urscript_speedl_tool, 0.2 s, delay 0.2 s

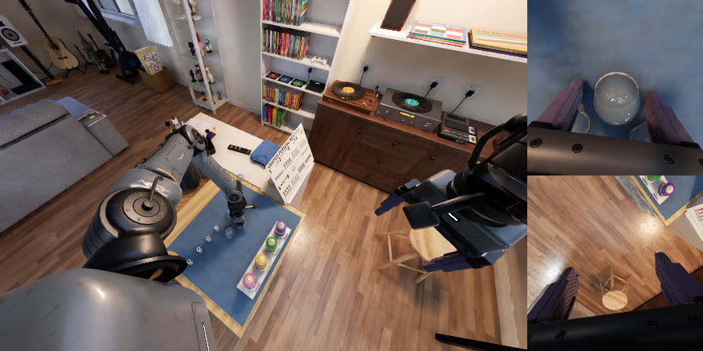R 253 311 97, 0 100 0, -42 0 91, 94. L -126 939 368, 0 100 0, 10 0 -99, 76. Base. Camera 1735, 0 81 58, 100 0 0

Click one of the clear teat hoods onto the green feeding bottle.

speedl(in_tool([0.000, 0.000, 0.000, 0.00, 0.00, 0.00]), a=5) # right
rq_move(0) # right
speedl(in_tool([0.000, 0.000, 0.000, 0.00, 0.00, 0.00]), a=5) # left
rq_move(142) # left
set_base([0.000, 0.000, 0.00])
